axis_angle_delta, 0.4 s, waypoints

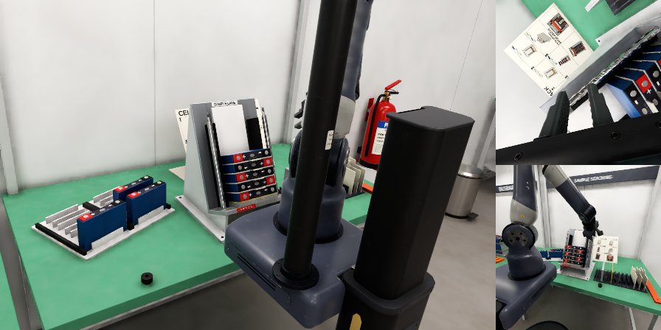R 386 -257 338, 76 -5 -65, -59 37 -72, 27. Base. Camera -484 636 704, 71 -58 -40, -60 -80 8

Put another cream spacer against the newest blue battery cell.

position: 1.7 -14.1 -5.9; rotation: 0.68 0.20 -0.70 27.7; gripper: 2.1
base: 0.0 0.0 0.0
